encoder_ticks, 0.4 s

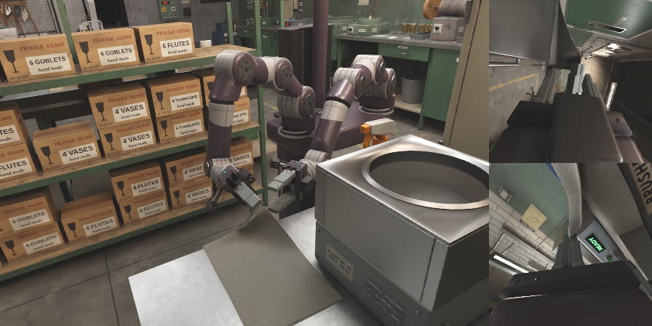R joints 72 44 18 105 -73 -86 -45, 394 -537 927, 100 1 -1, -1 54 -84, 2. L joints -65 62 19 58 0 -49 90, 371 -472 908, 42 -91 -1, 0 0 100, 51. Torso joints 605. Camera 968 -829 1351, -81 38 -44, 46 89 -7
2871,2554,2247,3237,1213,1073,1541,2,1312,2752,2269,2708,2044,1489,3076,51,605

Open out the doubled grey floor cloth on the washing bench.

2853,2568,2192,3189,1226,1102,1809,3,1310,2865,2246,2619,2043,1488,3077,51,605
